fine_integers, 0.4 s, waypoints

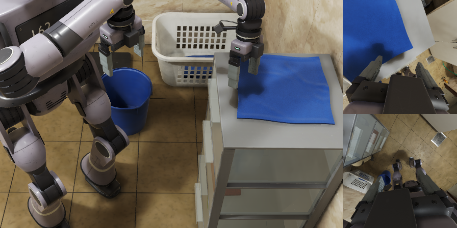R 336 62 439, 0 0 -100, 0 -100 0, 94. L 521 351 310, 20 -18 -96, 4 -98 19, 94. Camera 1005 -476 1258, -43 47 -77, 71 70 3
33608,6169,43926,31411,-1,14,9400,52088,35097,30965,29361,932,2940,9400

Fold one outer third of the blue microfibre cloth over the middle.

33597,6167,43961,31420,0,13,9400,56887,30816,29254,31152,-1065,3691,9400
